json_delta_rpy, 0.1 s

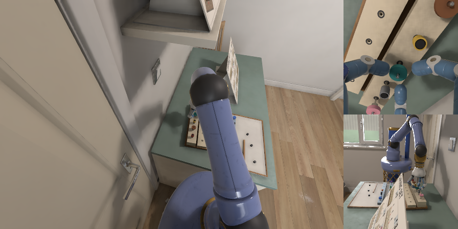R 554 186 81, 0 0 -100, -10 99 0, 34, tips 0 -25 132, 22 12 133, -22 12 133. Base. Camera 11 172 782, 57 17 -80, 28 -96 0

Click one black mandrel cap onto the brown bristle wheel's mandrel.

{"arm": {"position": {"x": -2.7, "y": -5.8, "z": 7.1}, "rotation": {"roll": 0.0, "pitch": 0.0, "yaw": -0.3}}}
